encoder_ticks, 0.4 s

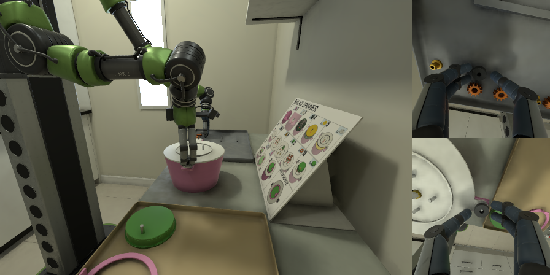R joints -4 19 71 34 -105 70, 556 -135 137, 2 -5 -100, 47 -88 6, 34, tips 0 -26 145, 12 25 146, -12 25 146. L joints 43 22 47 30 -91 52, 448 493 23, -1 5 -100, 18 -98 -6, 33, tips 0 25 145, 12 -25 146, -12 -25 146. Torso joints 800. Base. Camera 727 -580 336, -24 93 -29, 97 25 -1
2004,2268,2858,2437,857,2847,34,0,-26,145,12,25,146,-12,25,146,2536,2303,2578,2394,1016,2638,33,0,25,145,12,-25,146,-12,-25,146,800,0,0,2048

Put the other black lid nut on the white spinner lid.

2003,2268,2854,2437,862,2845,34,0,-26,145,12,25,146,-12,25,146,2537,2306,2570,2394,1020,2635,32,0,23,145,12,-23,146,-12,-23,146,800,0,0,2048
